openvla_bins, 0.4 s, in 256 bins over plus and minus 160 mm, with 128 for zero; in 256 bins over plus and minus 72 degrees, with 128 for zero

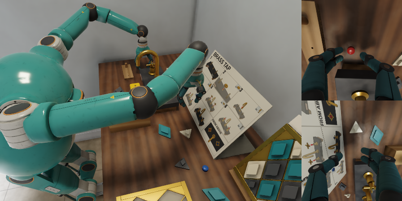R 170 2 831, 2 76 65, -97 16 -16, 44, tips 0 -31 146, 12 30 147, -12 30 147. L -46 -222 1258, 2 76 65, 97 -16 16, 40, tips 0 29 146, 12 -29 146, -12 -29 147. Base. Camera 692, -2 -76 -65

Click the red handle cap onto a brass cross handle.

128 128 128 128 128 128 88 128 128 128 128 128 128 128 128 128 128 139 138 128 128 128 72 128 128 128 128 129 128 128 128 128 128 128 128
